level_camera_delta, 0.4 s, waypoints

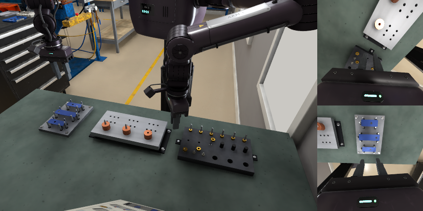R -388 388 697, 0 100 0, -99 0 16, 34. L 55 457 489, 0 100 0, -18 0 98, 18. Base. Camera 571, 0 61 79, 100 0 0

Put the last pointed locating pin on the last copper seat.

R500499500500500500500 L626508484501457500500 B500500500
